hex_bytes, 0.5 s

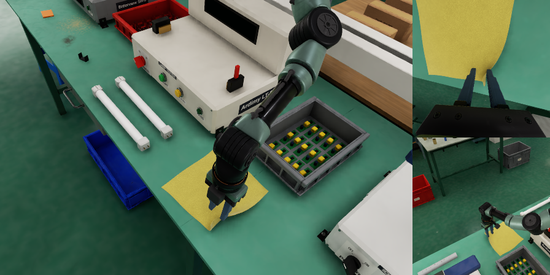R 60 662 360, -5 100 5, 73 7 -68, 25. Camera 696, 4 75 66, 100 -5 0

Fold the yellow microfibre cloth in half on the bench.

80180E8BC800800800B8E
